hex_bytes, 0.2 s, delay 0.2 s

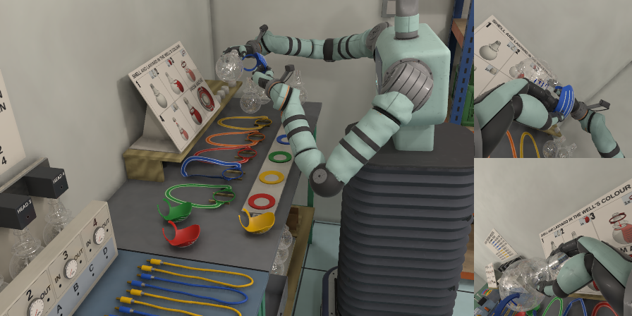R -35 445 1575, -16 12 -98, -99 1 17, 30, tips 12 17 105, 19 60 105, 6 59 105. L 74 455 1481, 25 -11 96, 97 5 -25, 0, tips 13 -34 104, 20 -44 105, 7 -42 105. Base. Camera 1596, -2 47 88, 100 5 0

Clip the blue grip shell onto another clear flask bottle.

800800800800800800D118008008008008008008008008007F67957F47ED7F982DFFF800800800800800800800800800800800800
